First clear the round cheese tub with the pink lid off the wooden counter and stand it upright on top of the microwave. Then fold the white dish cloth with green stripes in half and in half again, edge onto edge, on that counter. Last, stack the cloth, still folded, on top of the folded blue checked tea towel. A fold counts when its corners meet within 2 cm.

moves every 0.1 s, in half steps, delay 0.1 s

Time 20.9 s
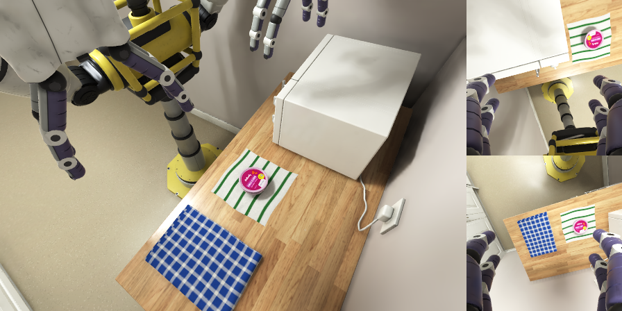C554 R441575326500600500577500563202t529383735i529616735m471616735r471384735e334531358 L534589427500600500423500437202t529617735i529383735m471383735r471617735e521528542

hold
Le511508500
Le527520498
Le536528495
Le539532494
Le540534492
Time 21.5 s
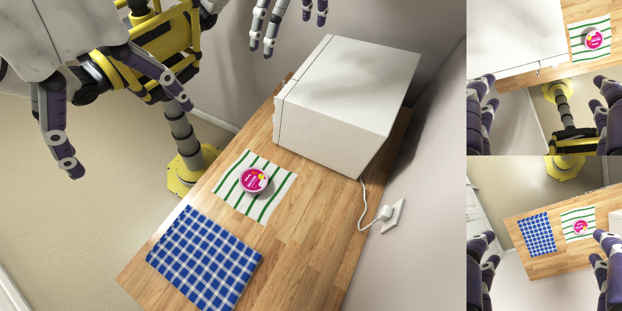C554 R441575326500600500577500563202t529383735i529616735m471616735r471384735e334531358 L534589427501600500423500437202t529617735i529383735m471383735r471617735e527533542

Rt500502500i500498500m500498500r500502500 Lt500498500i500502500m500502500r500498500e537534489
Rt500512500i500488500m500488500r500512500 L493504484502498501500t500488500i500512500m500512500r500488500
L483506461502496501500r500488500e486502460
Rt500510499i500489499m500489499r500511499 L470508436502496501500t500490500i500511500m500511500r500489500e469496438
Rt500506499i500490499m500490499r500510499 L461508415500494500500t500494500i500511500m500511500r500489500e461502420
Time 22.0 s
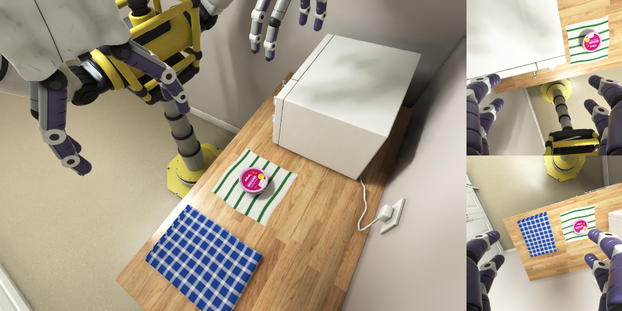C554 R441575326500600500577500563182t529396735i529604735m471604735r471396735e334531358 L531590420500600500424500435183t529604735i529396735m471396735r471604735e529537533

Rt500505500i500489500m500489500r500511500 L459512405500494500500t500495500i500511500m500511500r500489500e455508408
Rt500506500i500488500m500488500r500512500 L456514400498494499500t500494500i500511500m500511500r500489500
Rt500507500i500487500m500487500r500513500 L455514398499494497500t500493500i500511500m500511500r500489500
Rt500508500i500488500m500488500r500512500 L452514394497494497500t500492500i500511500m500511500r500489500
Rt500508500i500488500m500488500r500512500 L453520397497494497500t500492500i500511500m500511500r500489500
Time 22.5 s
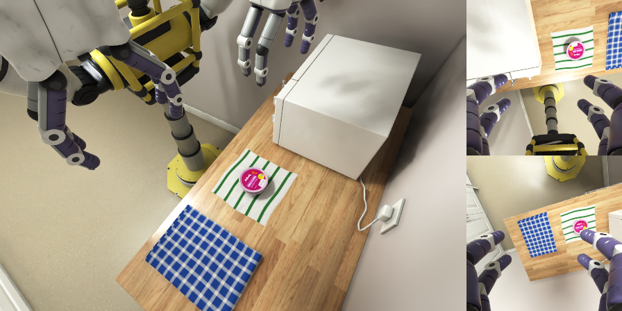C554 R441575326500600500577500563152t529407734i529585734m471585734r471415734e335531358 L519593394499600501428500430154t529593735i529413735m471413735r471586735e515542506

Rt500509500i500488500m500488500r500512500 L454528399497494497500t500492500i500511500m500511500r500489500e437532405
Rt500509500i500488500m500488500r500512500 L457540405497494497500t500491500i500511500m500511500r500489500e438538412
Rt500510500i500488500m500488500r500512500 L460552408496494498500t500491500i500504500m500504500r500496500e446544420
Rt500510500i500488500m500488500r500512500 L467570417496496498500t500491500i500505500m500505500r500496500
Rt500510500i500488500m500488500r500512500 L471582428497496497500t500491500r500497500e484552450
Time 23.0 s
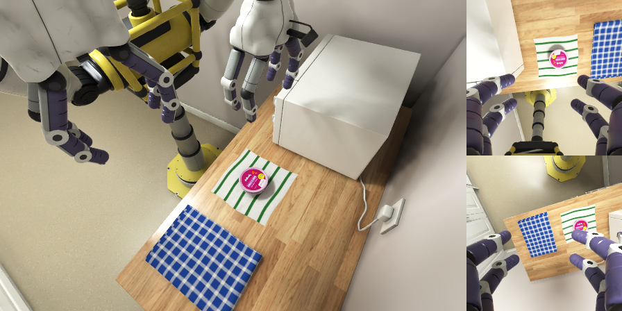C554 R440575326500600500577500563123t529420734i529569734m471569734r471431734e335531358 L509602371498600502432500426130t529581735i529425735m471425735r471575735e502553484

Rt500510500i500488500m500488500r500512500 L475594440497494497500t500501500e505550467
Rt500510500i500488500m500488500r500512500 L482600454497494497500t500496500i500512500m500512500r500487500e517538485
Rt500512500i500488500m500488500r500512500 L488604467496494498500i500501500m500501500r500499500e535534499
Rt500512500i500488500m500488500r500512500 L492610477496494498500i500498500e545530507
Rt500512500i500488500m500488500r500512500 L496612483496494500500t500497500e546524510
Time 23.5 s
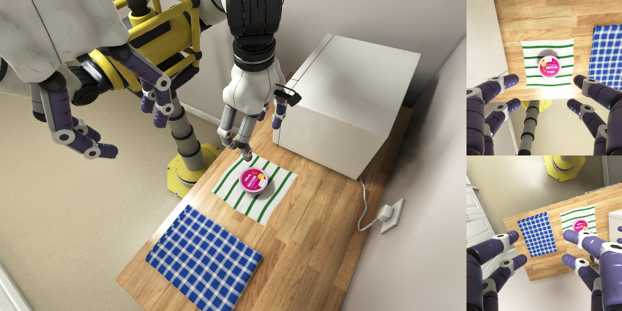C554 R440575326500600500577500563084t529439734i529549735m471549735r471451735e334531358 L503632358500600502437502422117t529573735i529431735m471431735r471569735e503568473

Rt500512500i500488500m500488500r500512500 L496608488496494500500m500497500
Rt500512500i500488500m500488500r500512500 L496604490497494501500
Rt500512500i500495500m500495500r500505500 L496596490497496501500
Rt500512500i500495500m500495500r500505500 L499580491
Rt500512500 L500560496
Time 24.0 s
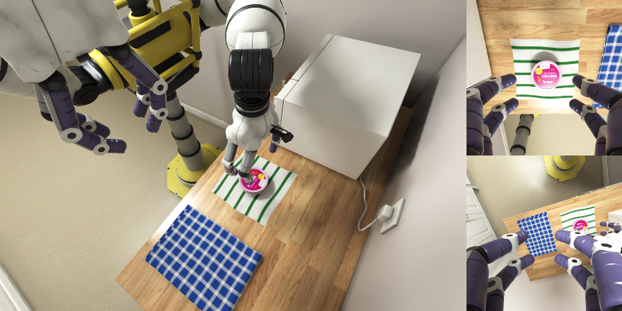C554 R441575326500600500577500563051t529458734i529535734m471535734r471465734e334531358 L502658355500600501440501420117t529572735i529428735m471429735r471571735e509577471

Rt500502499i500495499m500495499r500505499 L499532497
Rt500501500i500499500m500499500r500501500 L500512500
Rt500503500i500495499m500495499r500505499 L500500500
Rt500513498i500486496m500486496r500514496
Rt500501500i500501500m500501500r500499500
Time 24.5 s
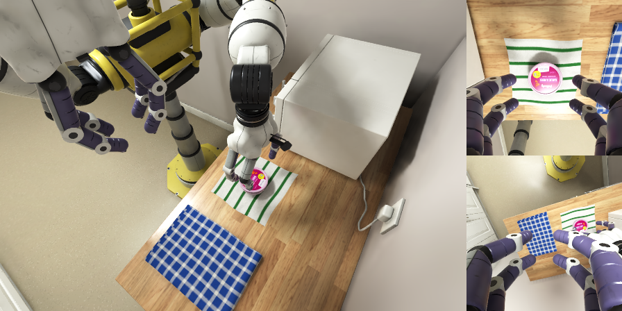C554 R441575326500600500577500563039t529465734i529530734m471530734r471470734e334531358 L502663354500600500440500420117t529571735i529428735m471429735r471571735e511578472

Rt500499501
L500506500i500501500m500501500r500499500
Ri500504501m500504501r500496501 L500526500t500496500i500506500m500506500r500494500
L498550499t500500499i500501500m500501500r500499500
L498574499t500496500i500506500m500506500r500494500
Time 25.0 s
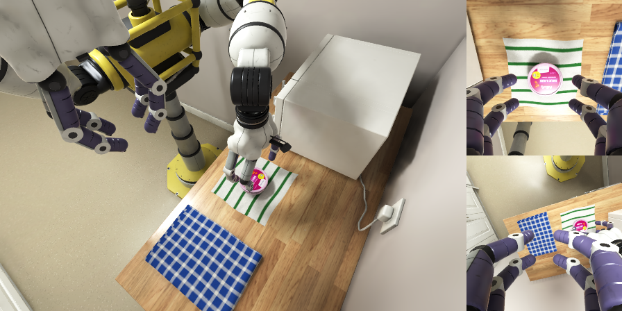C554 R441575326500600500577500563040t529467735i529532734m471532734r471468734e334531358 L502668354500600500440500420112t529569735i529432735m471432735r471568735e512580472

L496586498t500499500i500499500m500499500r500501500e513528494
L498582499t500499500e512526496
L498568499i500498500m500498500e512522498
L499548502
L502530501
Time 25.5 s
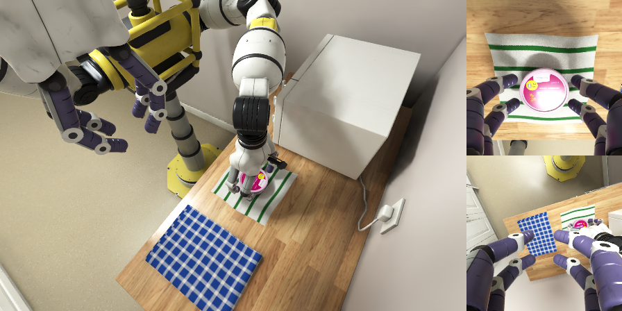C554 R441575326500600500577500563040t529467735i529533734m471533734r471467734e334531358 L501686354500600501440501420112t529569735i529431735m471432735r471568735e514587470

L500514500
hold
hold
Lt500492500i500508500m500508500r500492500
Lt500488500i500512500m500512500r500488500
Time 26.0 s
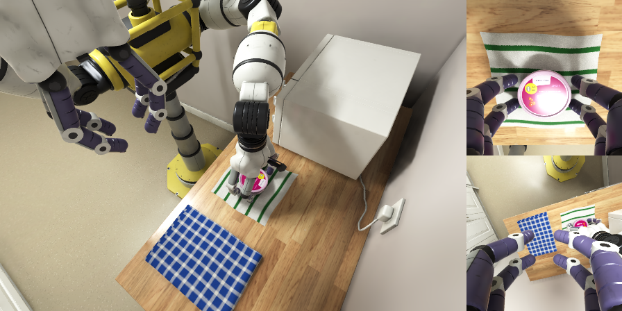C554 R441575326500600500577500563040t529467735i529533734m471533734r471467734e334531358 L501689354500600500440500420111t529569734i529431735m471432735r471568735e515588470

Lt500488500i500512500m500512500r500488500
Lt500488500i500512500m500512500r500488500
Lt500499500i500501500m500501500r500499500
Lt500497499i500504499m500507499r500495499
Lt500494499i500509498m500512498r500490498
Lt500491498i500512497m500515497r500487497
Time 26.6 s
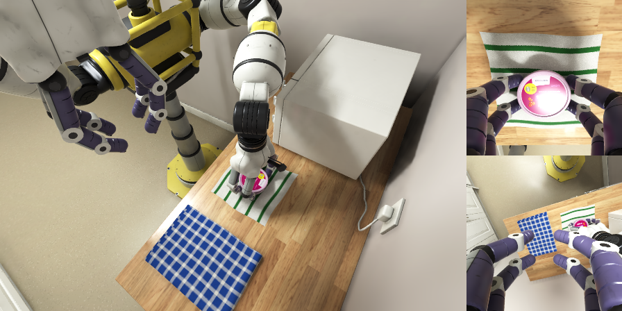C554 R441575326500600500577500563040t529467735i529533734m471533734r471467734e334531358 L501689354500600500440500420087t530557734i529444735m471442735r471556735e515588470

Li500511498r500488498
hold
R500500500 Lm500511499
hold
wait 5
L500480500
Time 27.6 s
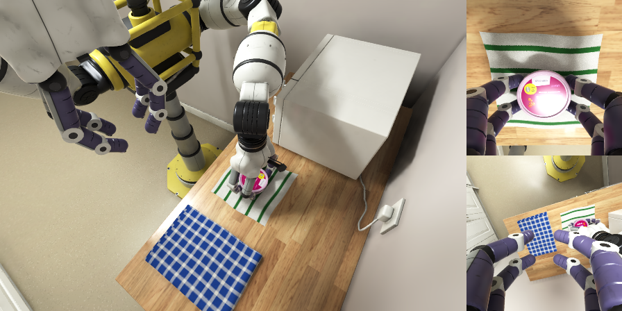C554 R441575326500600500577500563040t529467735i529533734m471533734r471467734e334531358 L501689354500600500440500420084t530556734i529446734m471445734r471554734e515588470

L502458501
L505432504
L510418508
L521404513
L527398518
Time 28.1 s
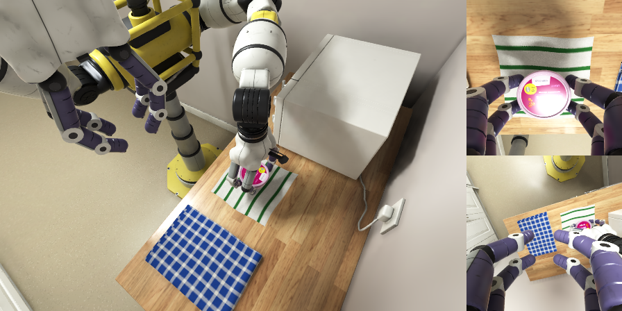C554 R441575326500600500577500563040t529467735i529533734m471533734r471467734e334531358 L502677355500600500440500420084t530555734i529446734m471445734r471554734e515583472

L533400520e497458523
L534400522e494460519
L536400523e494464519
L536400523e493468517
L536402523e490470513
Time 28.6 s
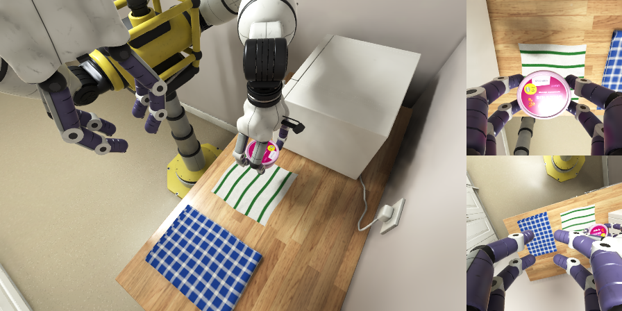C554 R441575326500600500577500563040t529467735i529533734m471533734r471467734e334531358 L512647361500600499440499420084t530555734i529446734m471445734r471554734e515569480

L536402523e487472510
L540404525e487474510
L544410529e488478508
L555418535e495480513
L563424541e500482515
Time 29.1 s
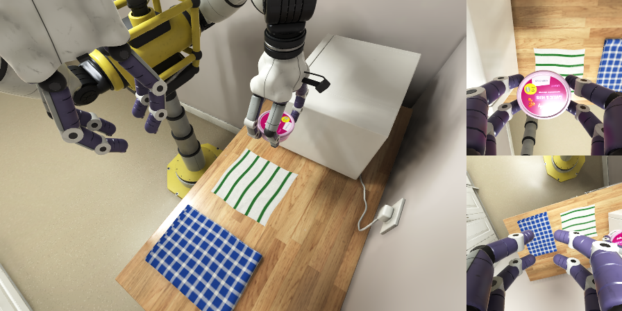C554 R441575326500600500577500563040t529467735i529533734m471533734r471467734e334531358 L522622368500600499440499420084t530555734i529446734m471445734r471554734e514562484

L572432546e509482521
L577446551e518486525
L582464553e527492530
L588476555e534494538
L591488558e539496542
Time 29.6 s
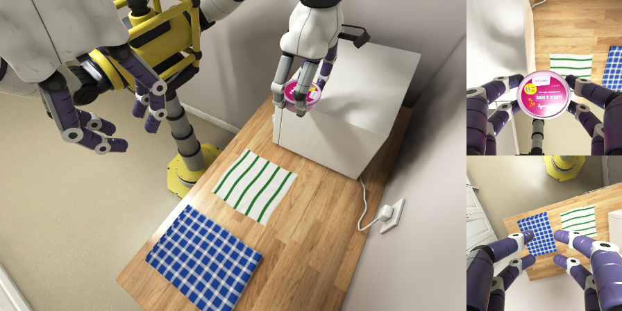C554 R441575326500600500577500563040t529467735i529533734m471533734r471467734e334531358 L540608380500600499440499420084t530555734i529446734m471445734r471554734e519559491

L590494560e541498543
L590498560e541502543
L587502557e539504542
L575518550e538508539
L561534540e535510540
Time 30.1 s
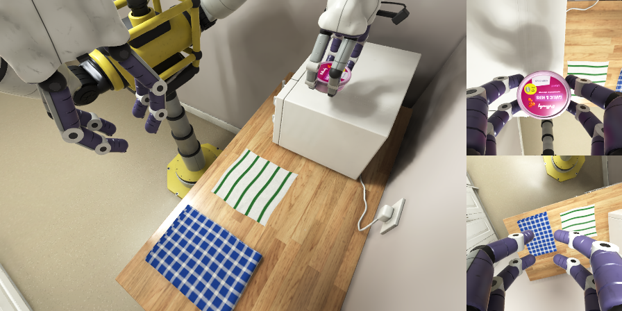C554 R441575326500600500577500563040t529467735i529533734m471533734r471467734e334531358 L566607397500600499440499420084t530555734i529446734m471445734r471554734e533559505

L538542524
L513538510
L499522502
L498506499
L500498500
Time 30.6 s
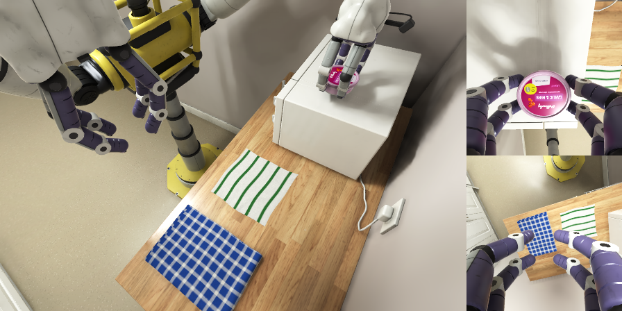C554 R441575326500600500577500563040t529467735i529533734m471533734r471467734e334531358 L573616401500600500440500420084t530555734i529446734m471445734r471554734e538561510

hold
hold
L500506500
L500516500
L500522500
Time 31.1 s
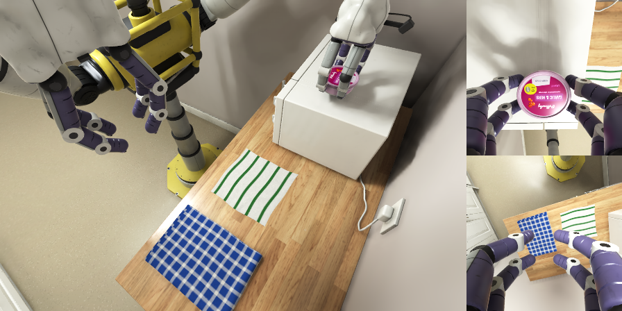C554 R441575326500600500577500563040t529467735i529533734m471533734r471467734e334531358 L573617401500600500440500420084t530555734i529446734m471445734r471554734e539562511

L502522501
L500516500
L500510500
hold
hold
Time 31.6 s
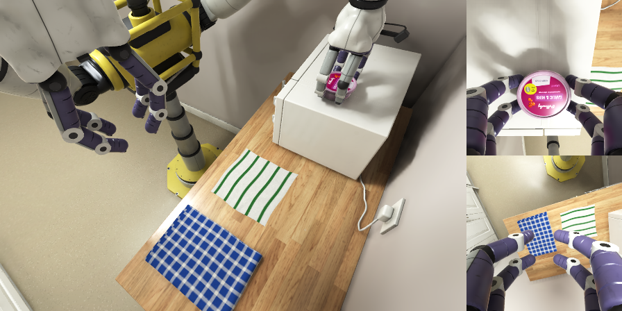C554 R441575326500600500577500563040t529467735i529533734m471533734r471467734e334531358 L573622401500600500440500420084t530555734i529446734m471444734r471554734e540563512

hold
hold
L500500500
L500502500
hold
hold
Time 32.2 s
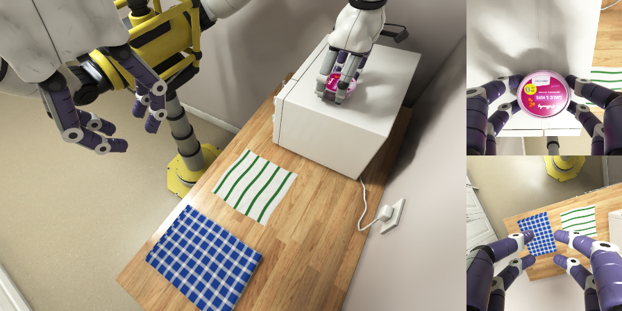C554 R441575326500600500577500563040t529467735i529533734m471533734r471467734e334531358 L573622401500600500440500420083t530555734i529446734m471444734r471554734e540563512

L500502500t500495499i500507499m500509498r500493499
Lt500498500i500502500m500503500r500497500
Lt500501500i500499500m500499500r500501500
Lt500503500i500497500m500497500r500503500
Lt500505500i500495500m500495500r500505500
Lt500514500i500485500m500487500r500515500
Lt500511500i500487500m500489500r500513500
Li500492500m500493500r500508500
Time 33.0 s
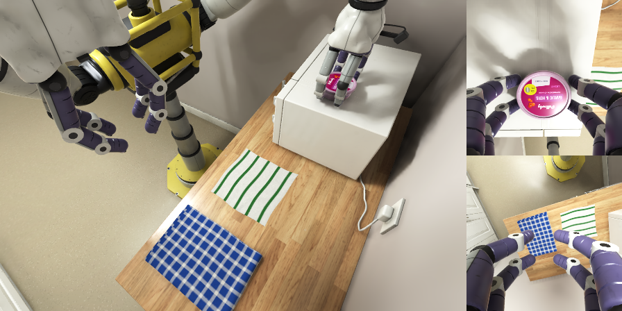C554 R441575326500600500577500563040t529467735i529533734m471533734r471467734e334531358 L573622401500600500440500420109t530568734i529433734m471433734r471567734e541563512

hold
Lt500500501i500500501
R502502501500498500500 L500496500
R508514501500484500500e504522474 L500480500
R516528502500470500500e508534460 L498458499
R522540500500464500500e511530468 L495438496
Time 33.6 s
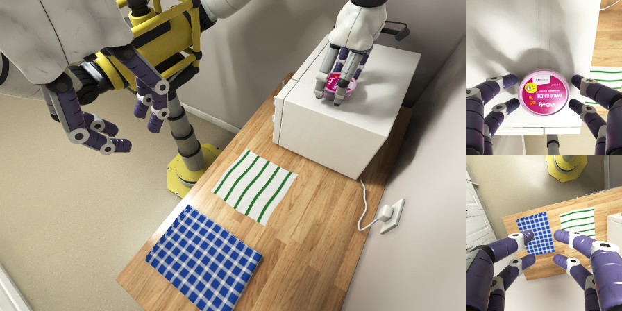C554 R442578326500600499570500572040t529467735i529533734m471533734r471467734e335534354 L573618401500600500440500420112t530569735i529431735m471431734r471569734e539562511

R527546502502462501500e512524475 L490428494500498500500
R530550506500462500500e514524476 L467436485500488500500
R533556503500462500500e514524476 L444452469501476498500t500494500i500506500m500506501r500494501
R535564504501462498500e516526476 L426476459503468499500t500488500i500512500m500512501r500488501
R537566504501462498500e518526477 L416490453503464499500t500488500i500512500m500512500r500488500
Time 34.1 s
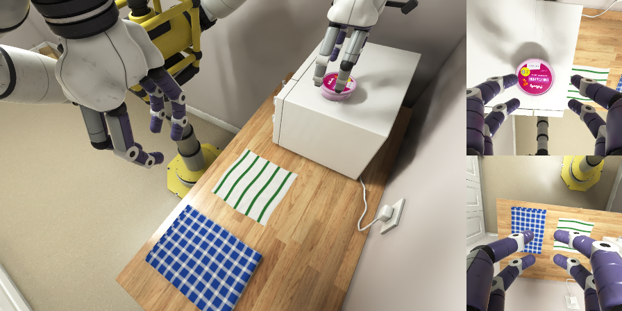C554 R451592327499600500539501592040t529467735i529533734m471533734r471467734e340541348 L562603396500600499454499411101t530563735i529436735m471436735r471564735e529557503

R537566504501464498500e519528475 L416502453503464499500t500488500i500512500m500512500r500488500
R541564506501464498500e521528476 L417502454500464500500t500488500i500512500m500512500r500488500
R537562504501464498500e520528478 L419500456499466502500t500488500i500512500m500512500r500488500
R538564507501464498500e520530478 L416500457497466501500t500488500i500513500m500513500r500488500
R537564504501464498500e522528479 L417500455497466501500t500487500i500513500m500513500r500488500
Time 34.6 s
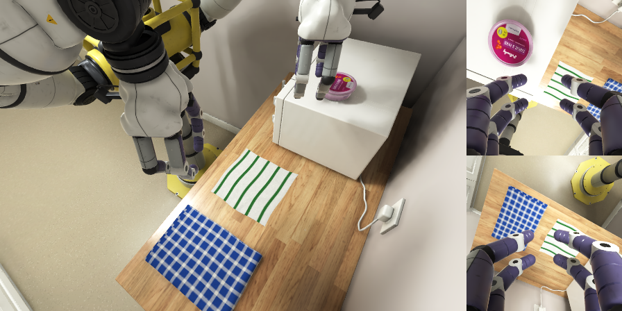C554 R461609329499600500505500600040t529467735i529533734m471533734r471467734e347548342 L540604383501600500487501401063t530544735i529455735m471455735r471545735e517555493

R539566505501462498500e524530479 L415504455499464502500t500489500i500512500m500513500r500488500
R537566504501464498500e523530481 L419512454499464502500t500497499i500505499m500505499r500495499
R537566504499464497500e523532481 L421524455499464502500t500497500i500504500m500504500r500496500
R539564505499462497500e525532482 L430542461499464502500t500496499i500504499m500504499r500496499
R539564505501462498500e526532485 L442562468497466501500t500492499i500509498m500509498r500491498
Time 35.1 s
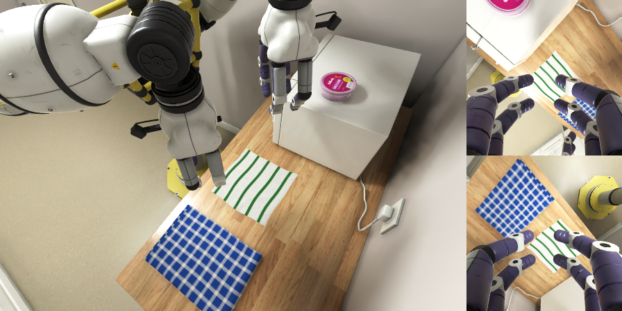C554 R471627330499600500469500595040t529467735i529533734m471533734r471467734e355556337 L518609372501600501522501402041t530533734i529466735m471467735r471534734e506555484

R537564504501464498500e526532485 L464580481497466501500t500499499i500503499m500503499r500498499
R538566507501464498500e526534485 L479590489499464502500t500502501i500498501m500498501r500501501
R537564509499464497500e525532486 L491592494497464503500
R537566511499464497500e527532487 L498596499497464503500i500497501m500497501
R534564512499464497500e524532488 L503592503497466503500
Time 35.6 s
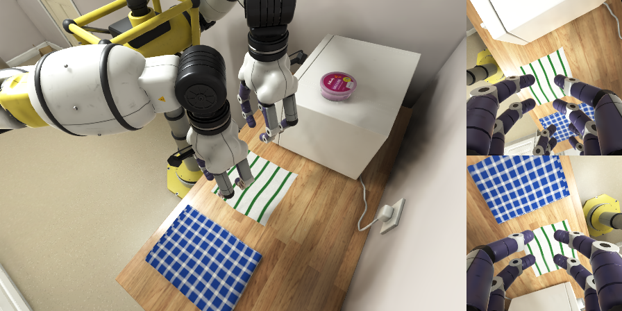C554 R481644332499600500439499579040t529467735i529533734m471533734r471467734e364565334 L512632368501600501553500415039t530532735i529467735m471468735r471533735e509557485

R533564515501464498500e523532490 L501594503497464503500
R529562518501468498500e523530492 L502594501497464501500
R526556517499474497500e518526492 L504588502499466502500
R521548517499484497500e516522493 L501580503499472502500
R515540517e510514496 L502570501498480499500
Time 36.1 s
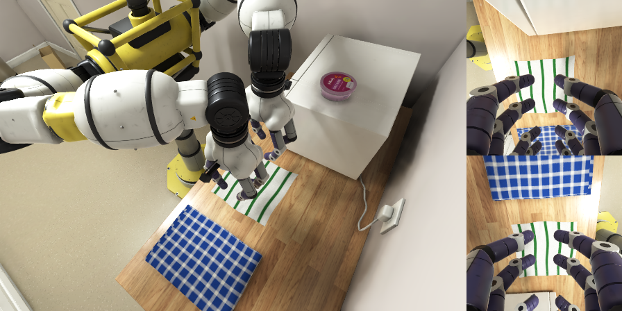C554 R489660337499600500420499559040t529467735i529533734m471533734r471467734e372573332 L512656369500600501578501437040t530532735i529467735m471467735r471533735e514561485

R512532513e508510497 L500556500
R508528512e505510498 L500542500
R505516509501500498500e503506499 L502522501
L502508501499500502500
R500496500
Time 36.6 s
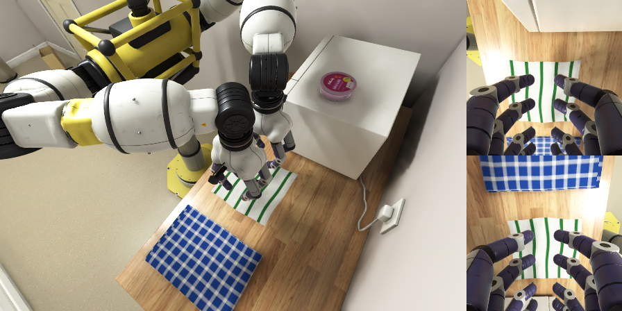C554 R491666339500600500420500560040t529467735i529533734m471533734r471467734e374575332 L513666368500600500580500440040t530532735i529467735m471467735r471533735e515563485

hold
R500506500 L498504499
R500526500 L500524500
R500548500 L500550500
R500576500e505526489 L500578500
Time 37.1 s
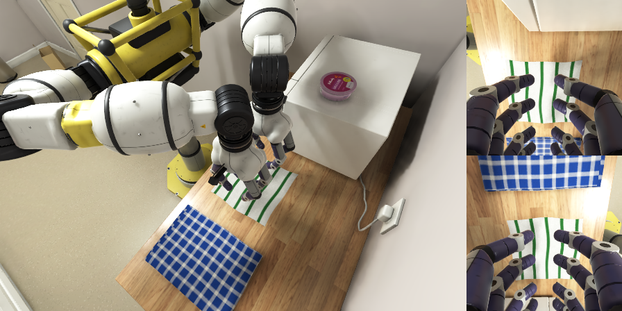C554 R491670339500600500420500560040t529467735i529533734m471533734r471467734e374577331 L513671369500600500580500440040t530532735i529467735m471467735r471533735e516565484

R500592500e507530488 L503590499
R499584502e507532488 L501582503
R499566502e505528489 L501566503498502499500e526536495
R500542500501502498500e500518494 L500542500e526532500
R500526500 L500528500
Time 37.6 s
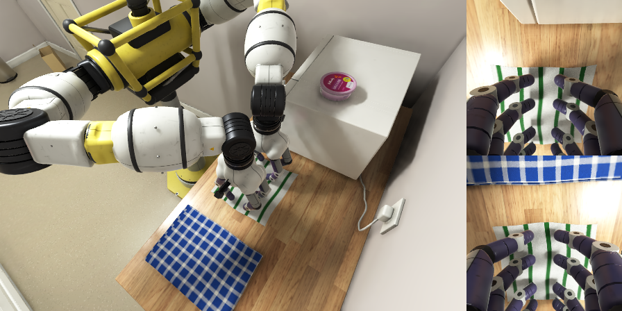C554 R491690339500600500420500560040t529467735i529533734m471533734r471467734e376584328 L513690369500600501580500440040t530532735i529467735m471467735r471533735e521574482

R498512499
hold
L500502500
hold
hold
R500504500 L500504500
